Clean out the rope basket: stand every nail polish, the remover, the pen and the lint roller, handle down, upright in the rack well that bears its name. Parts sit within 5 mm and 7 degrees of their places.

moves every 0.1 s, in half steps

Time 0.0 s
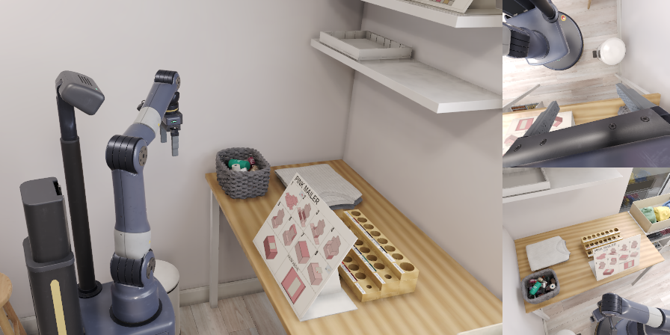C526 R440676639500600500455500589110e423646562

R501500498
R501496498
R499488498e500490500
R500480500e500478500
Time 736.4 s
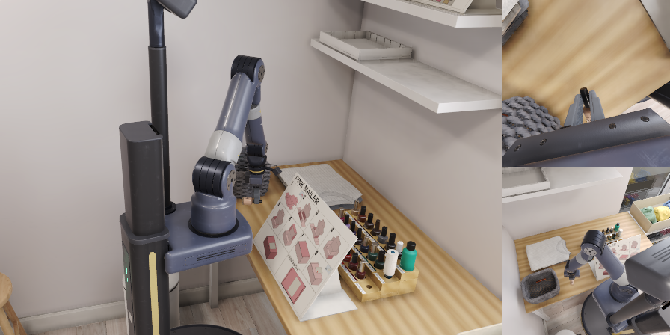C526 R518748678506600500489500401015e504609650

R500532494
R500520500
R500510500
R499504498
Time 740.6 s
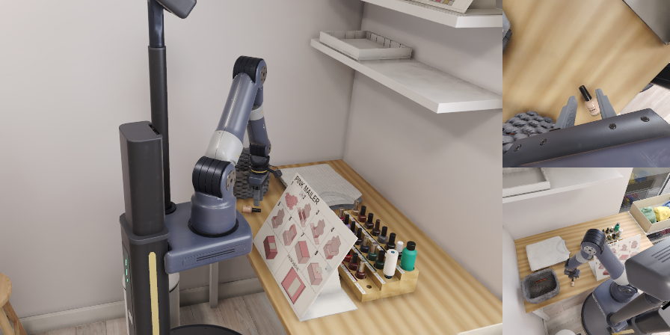C526 R520747676501600495466496406038e506609650

R506502490493536506500
R504502491493536506500
R506500490493536506500
R504500491493536504500
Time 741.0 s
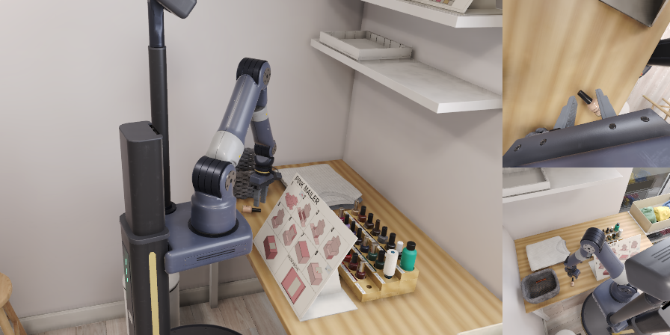C526 R521747674495599490442489419038e509611650

R502500491493534504500
R502500491493534506500
R504500493493536506500
R502498493491536507500
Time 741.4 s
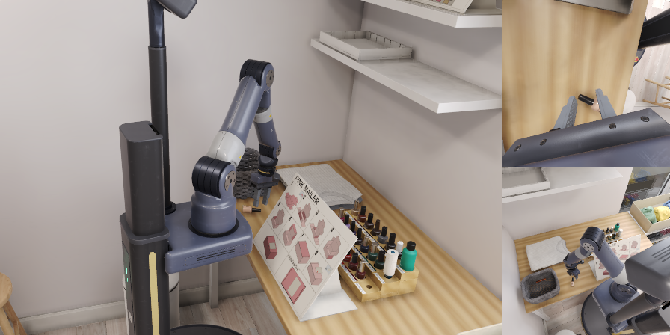C526 R521747673488598487423483439038e511612650

R500498494491534507500
R500498494491534507503
R499498496491536505500
R499498496491536505496
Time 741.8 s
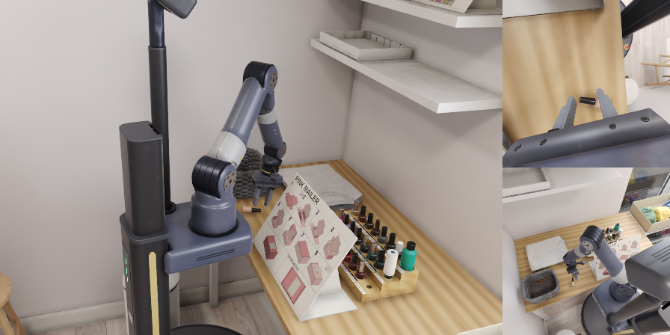C526 R521747672480597484410475463041e514614650

R498498494490534507500
R501498496490534507500
R499500496490536507500
R499500496490536507500
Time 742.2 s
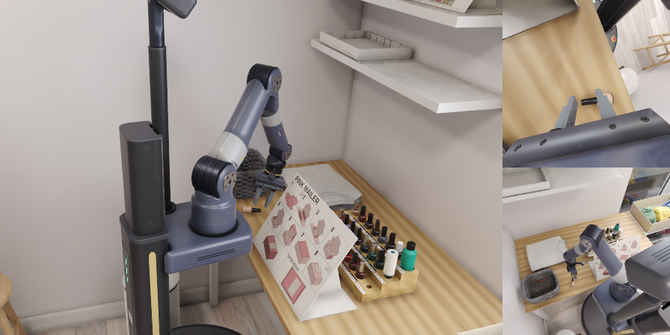C526 R521747672470594483406468490037e518616650

R498498499490534507500
R498498499488534508500
R497500497488534508500
R498500499488532508500
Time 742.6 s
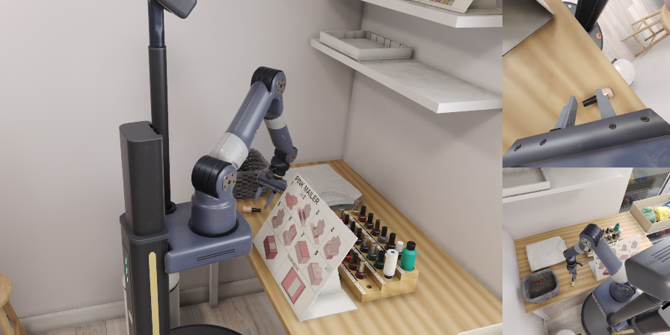C526 R521747672461591484409464518037e521618650

R498498499488532508500
R498498499488534508500
R498500499486532508500
R498500501486532510500
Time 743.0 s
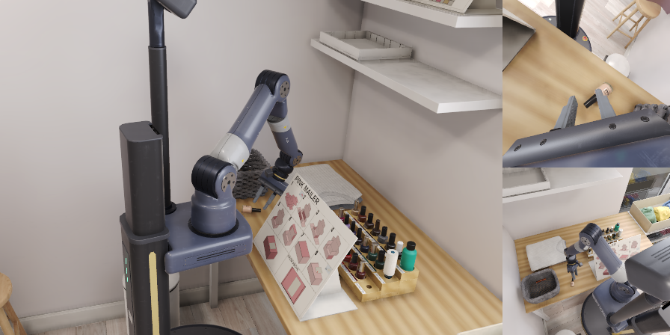C526 R520747672452586485418462543037e525621651

R498500501486532510500
R498500501486532508500
R499500502484530509500
R499500502484530511500
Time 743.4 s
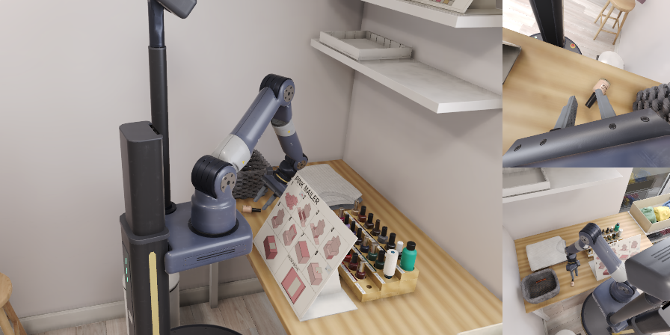C526 R520747673442581488434463566037e529624651

R498500501484530511500
R498500501484530511500
R499502502484530511500
R499502502482530511500
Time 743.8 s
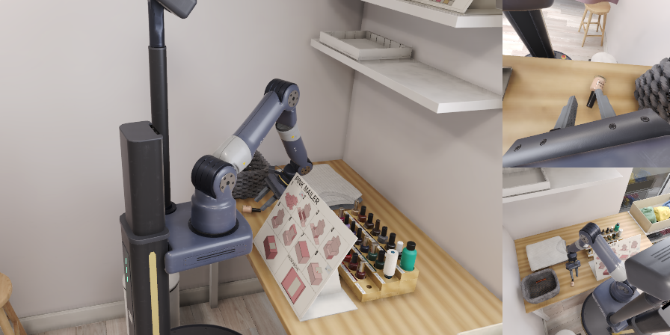C526 R520748674434574493455468583037e533628650

R499500502482528511500
R501500504483528513500
R501500504483528513500
R501500504483528513500
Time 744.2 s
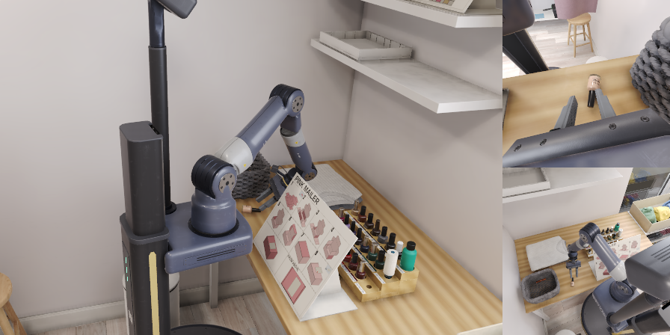C526 R520748675426567498477477594037e537632650

R504498505481528514500
R504500505481528514500
R503500503482528516500
R503498503482526516500
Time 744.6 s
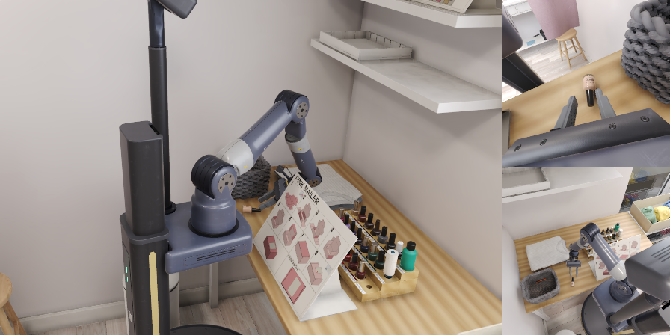C526 R521748676419558506500490600037e541637649

R504498505483522513500
R503498503486516510500
R502498501491512507500
R502498499497506503500
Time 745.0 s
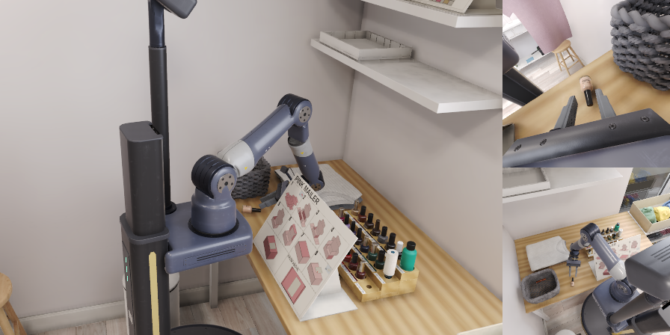C526 R522748677416553510511500599037e544640648

hold
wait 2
R497500497
R497502497
R496504499500502500503
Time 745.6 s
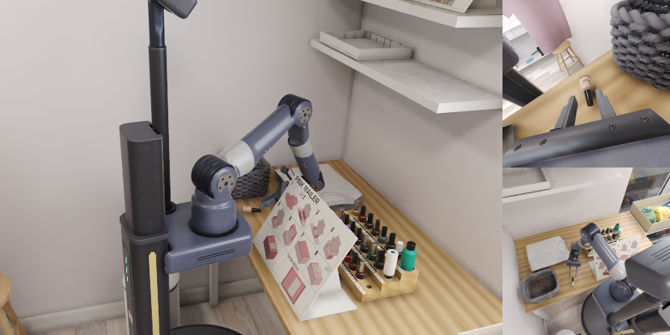C526 R522748677416553510511500599037e544640648

R494506500
R493508498500500500497
R493508498
R494508500500500500494
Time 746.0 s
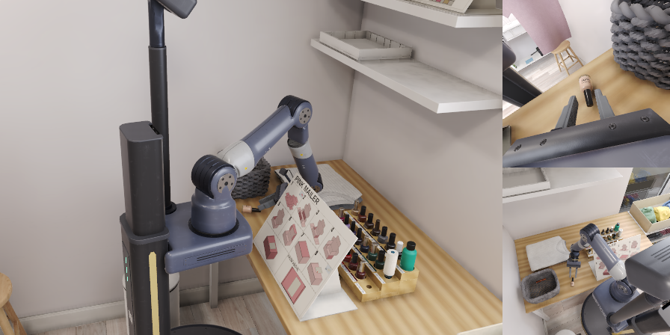C526 R520750677416553510512500599034e544641649

R494508500
R494508500
R493508498
R493508498
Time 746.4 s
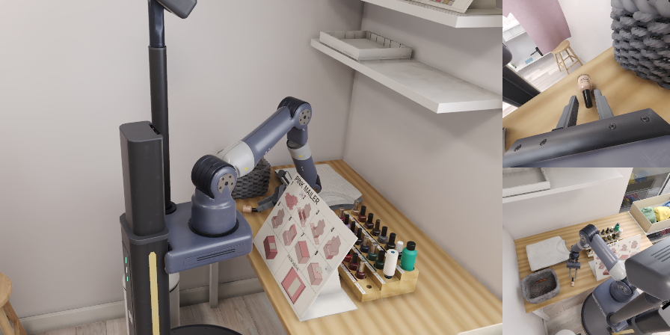C526 R519752678416553510512500599032e544643650

R493508498
R491508498
R491508498
R492508500
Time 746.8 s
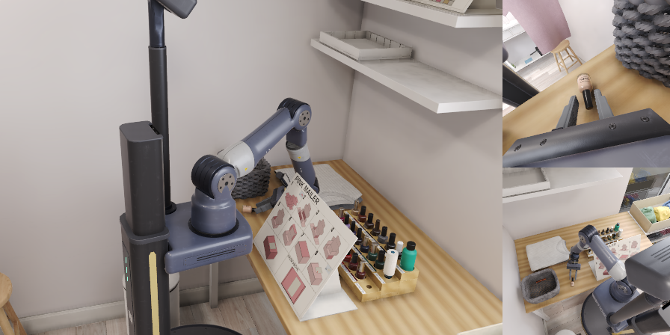C526 R517754678416553510512500599032e544644651

R492506500
R494506500
R494506500
R496504499
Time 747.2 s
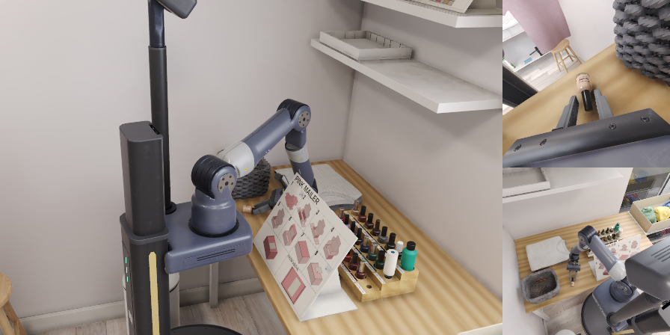C526 R516756678416553510512500599032e544646652

R496502499
hold
hold
hold
R499498498500500500495
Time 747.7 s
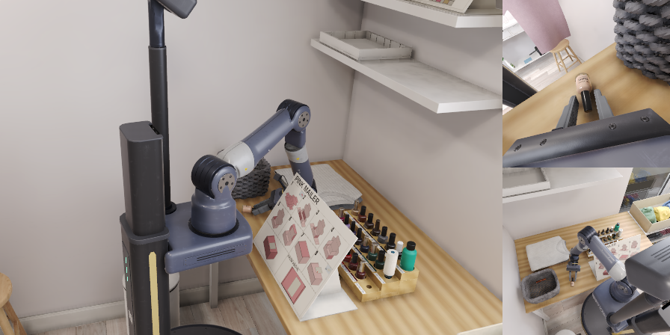C526 R516757678416553510512500599032e544646652

hold
R499498498500500500495
hold
R499498498500500500495
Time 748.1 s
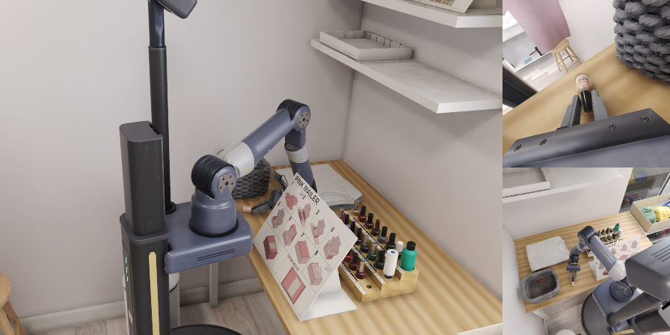C526 R516757678416553510512500599023e544646652

hold
R499500498502500499495
hold
R499500498500500500495
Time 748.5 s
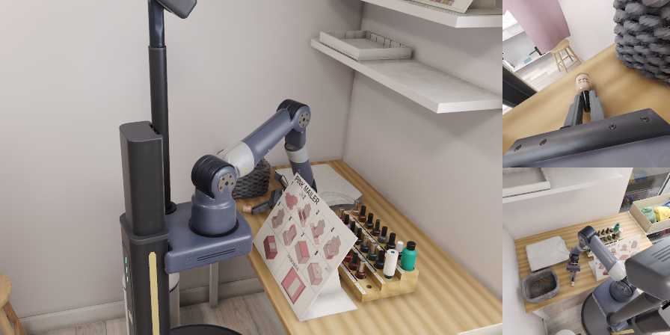C526 R516757678416553511512499599015e544646652

hold
R499498498500500500495
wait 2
R499496498
R499492498
R499486496
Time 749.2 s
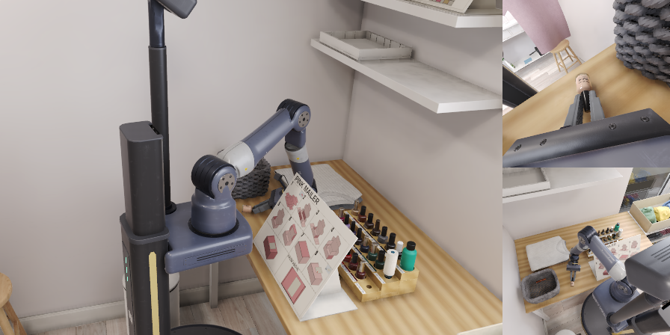C526 R516756678416553510512500599015e544645652

R499478496
R499460498
R503446497499500498500
R526446490493502491500
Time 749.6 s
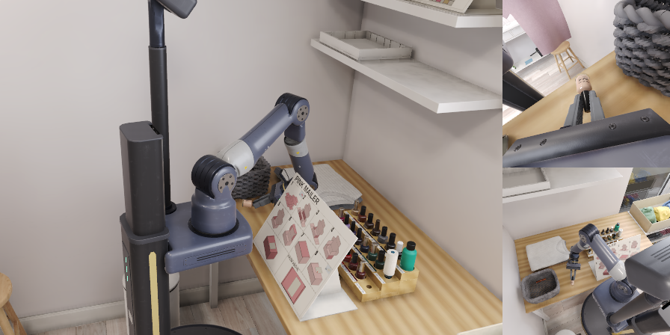C526 R516748678416554510512500599015e542638650

R555454482487504485500
R578464474483506478500
R589470468480508474500
R593472467480510473500
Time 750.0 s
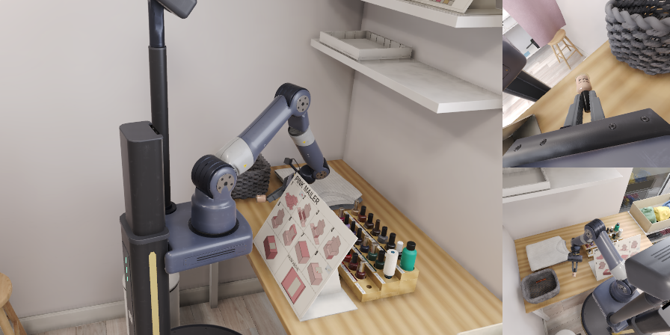C526 R532740673426567507518510598015e541628642

R592470465479510471500
R592468464479512471500
R591466462481514470500
R586464459482516472500
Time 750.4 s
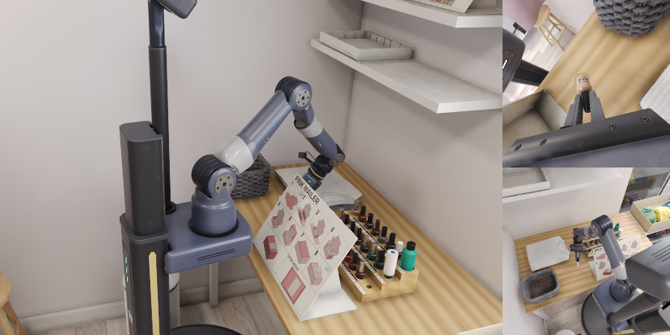C526 R550734666440580502528518594015e540620634

R584460457484516471500
R581458456484516471500
R581456454484518471500
R576456453484520473500
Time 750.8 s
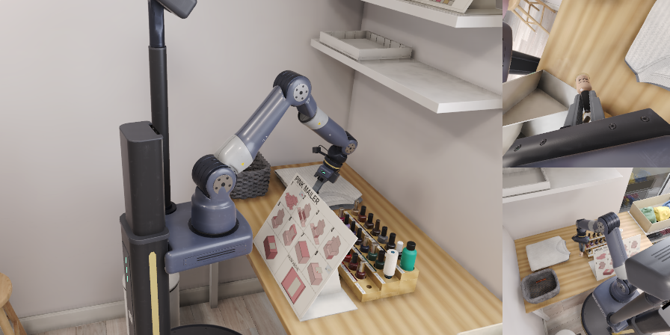C526 R570724656461592497546522586015e538614626

R570458453484520473500
R561462451482518474500
R551468452483518476500
R541474453481520476500
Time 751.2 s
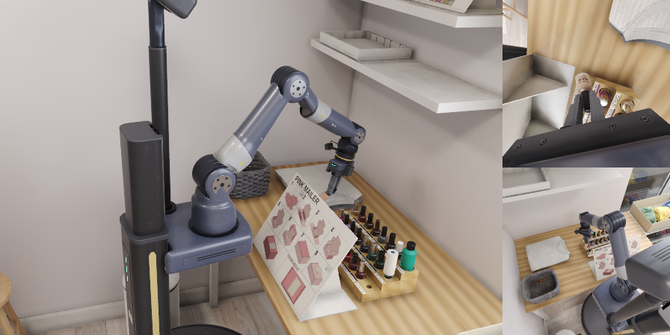C526 R583717647477597491561522576015e536609621

R531480456481520476500
R523488458481518476500
R515494458479518477500
R506502463479516479500
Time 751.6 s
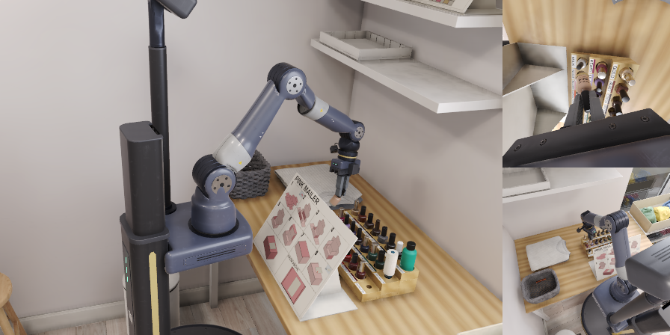C526 R590713636493597477577520561015e533607619

R499510469479514479500
R490518474481514478500
R485520477481512478500
R482522480483510478500
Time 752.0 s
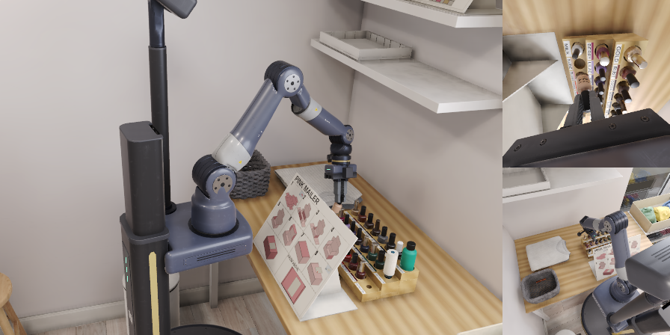C526 R589716631504594465585515551015e531606622

R481524483486508479500
R479524485490506478500
R482524488492504479500
R485526492494502485500
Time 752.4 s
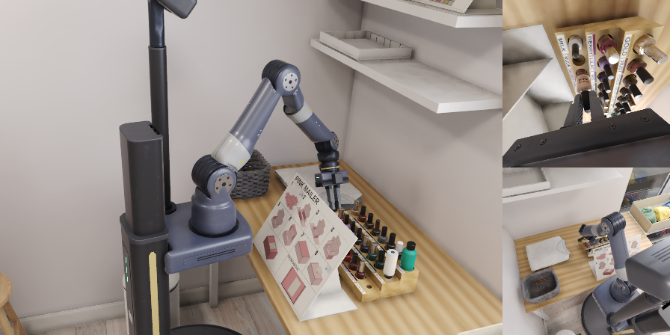C526 R585722628517588455589506545015e529606625

R488532495495500489500
R493536496498500492500
R495538497
R498536499
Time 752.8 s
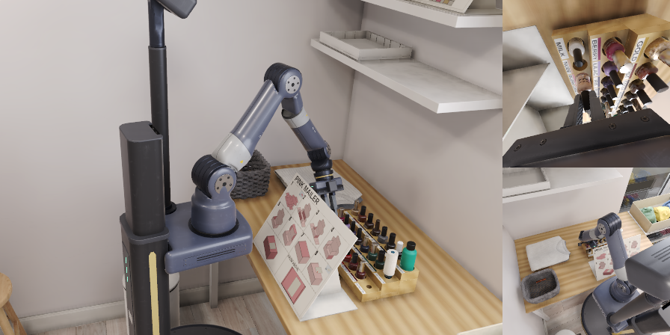C526 R583731627523585452590500545015e532610629

R498532499
R499522498
R499512498
R499506498
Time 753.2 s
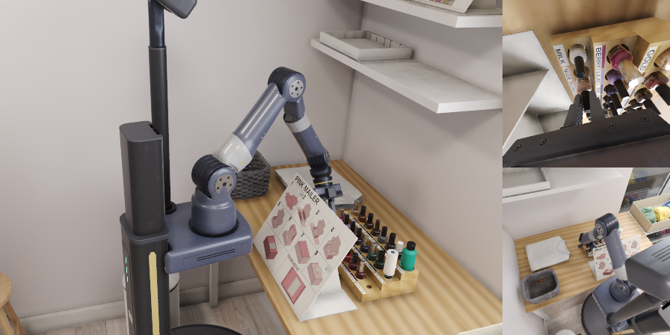C526 R583736627523585453590500545015e534613631

hold
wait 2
R498500501
R498502501
R499506498
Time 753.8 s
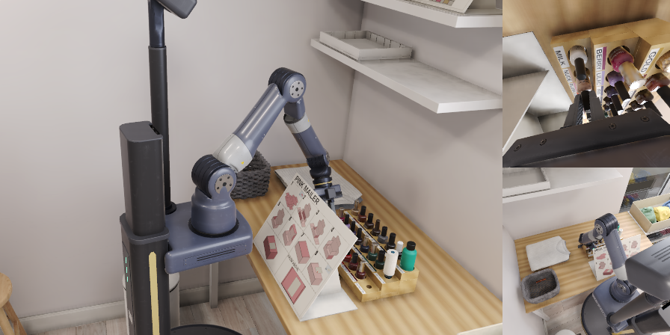C526 R583737627523585453590500545015e535613631

R499508498
R499508498
R498508499
R498510499
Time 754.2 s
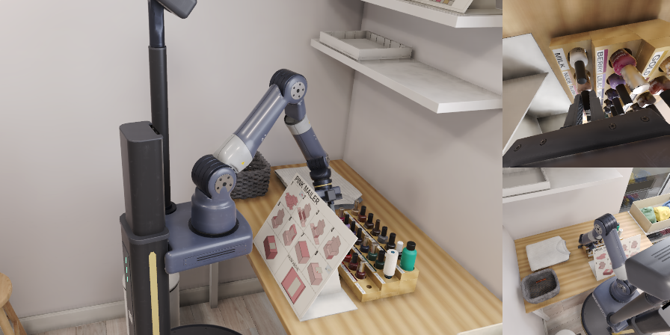C526 R583739627523585453590500545015e536615632

R499510498
R500510500
R499510498
R499510498
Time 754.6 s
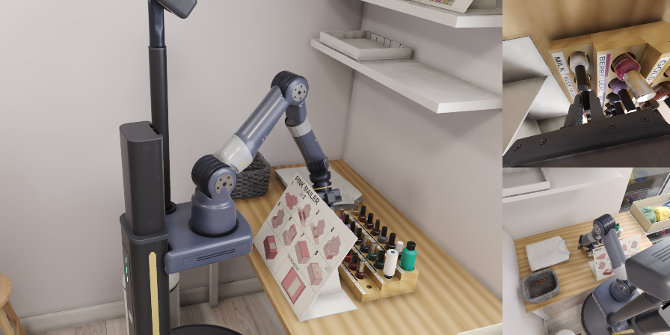C526 R583741627523585453590500545015e537617633

R499508498
R499508498
R498508499
R498510499
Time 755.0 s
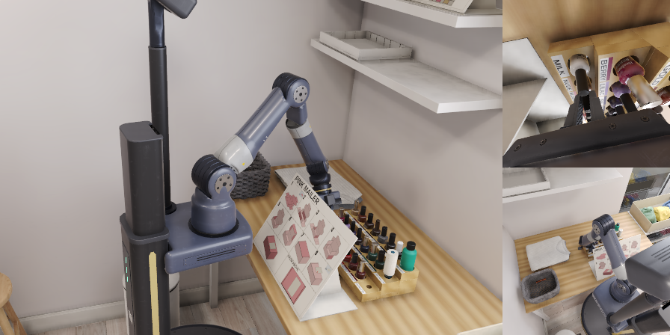C526 R583744627523585453590500545015e538618633

R499510498
R499498498
hold
hold
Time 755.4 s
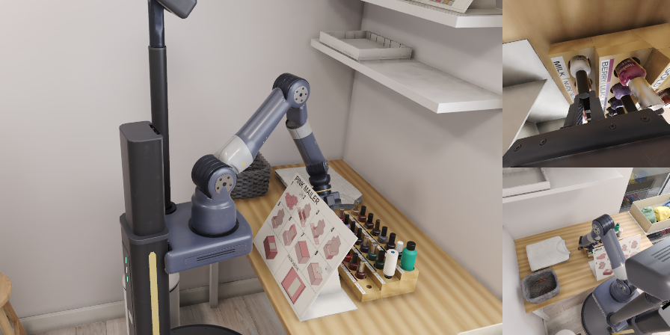C526 R583744627523585453589500545015e538618633

hold
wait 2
R499498498500500500515
R500500500500500500506
hold
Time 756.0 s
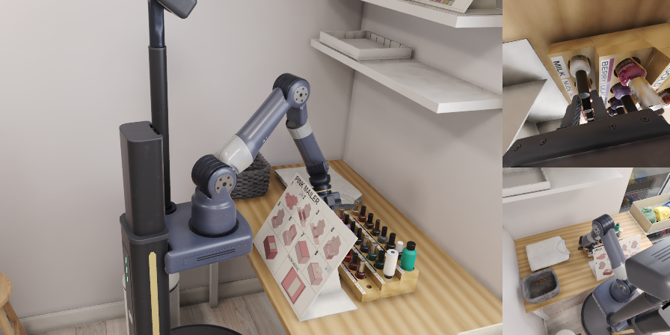C526 R583744627523585453590500545027e539619633

R498496499
R498492499
R499484502
R497476505
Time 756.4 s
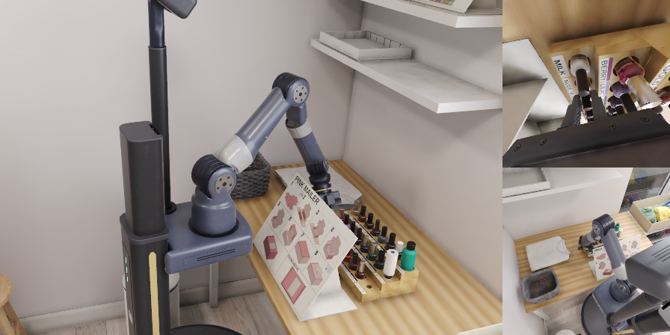C526 R583743627523585452590501545021e538617633

R495466505
R495456505
R495448505
R493446506
